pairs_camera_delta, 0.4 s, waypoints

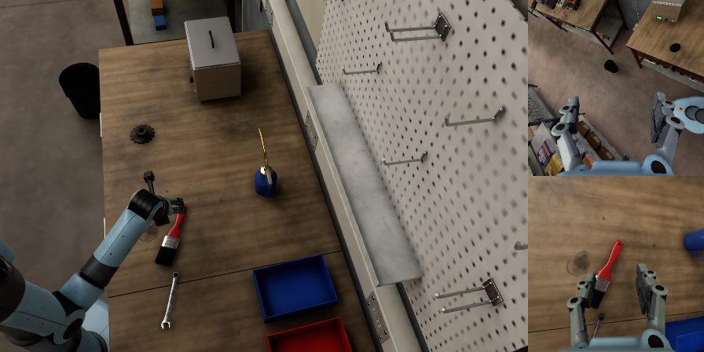R -284 106 1349, 6 14 99, 95 -33 -1, 65. L -967 -443 870, 10 -11 99, 63 78 3, 104. Camera 1344, 4 -54 -84

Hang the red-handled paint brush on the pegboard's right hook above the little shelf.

R: position x=-10 y=+18 z=+13 rotation rx=+3.2 ry=+10.4 rz=+25.8 grip=-2 | L: position x=+0 y=+0 z=+0
